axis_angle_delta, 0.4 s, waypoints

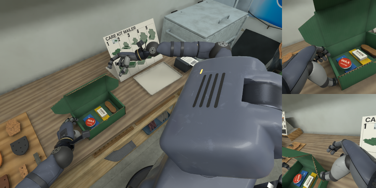R 583 -177 1036, 0 78 -62, 100 5 7, 62, tips 14 8 125, 24 85 126, 6 85 125, -10 40 66, -21 39 60. L 505 125 897, 19 -44 -88, -96 10 -27, 67, tips 14 -7 124, 24 -93 124, 4 -87 125, -13 -88 121, -28 -90 109. Base. Camera 83 173 1578, 42 -47 -78, -72 -70 4

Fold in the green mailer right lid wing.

right position: 2.6 -0.7 -5.2; rotation: 0.95 -0.19 0.25 12.1; gripper: 6.3; thumb: -0.1 0.0 0.0; index: 0.0 0.0 0.0; middle: 0.0 0.0 0.0; ring: 0.0 0.0 0.0; little: -0.1 0.0 0.0
left position: 0.0 0.0 -1.1; rotation: 0.29 0.95 0.11 2.3; gripper: 6.4; thumb: 0.1 0.0 0.0; index: -0.3 0.6 0.1; middle: 0.0 0.0 0.0; ring: 0.0 0.1 0.0; little: 0.0 0.0 0.0
